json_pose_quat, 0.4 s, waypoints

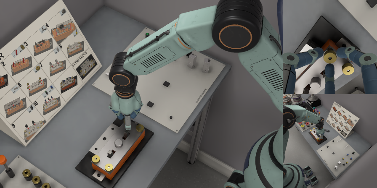R 459 169 77, 0 0 -100, -98 -18 0, 28, tips 0 -22 147, 19 11 147, -20 11 146. Base. Camera 47 704 1153, 32 -49 -81, -83 -56 0
{"arm": {"position": [0.459, 0.169, 0.077], "rotation": [0.002, 0.767, -0.641, -0.001], "gripper": 0.028, "thumb": [0.000, -0.022, 0.147], "index": [0.019, 0.011, 0.147], "middle": [-0.020, 0.011, 0.146]}, "base": [0.000, 0.000, 0.000]}

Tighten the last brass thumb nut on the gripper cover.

{"arm": {"rotation": [-0.002, 0.768, -0.641, 0.001], "gripper": 0.008, "thumb": [0.000, -0.016, 0.147], "index": [0.014, 0.008, 0.147], "middle": [-0.016, 0.009, 0.147]}}
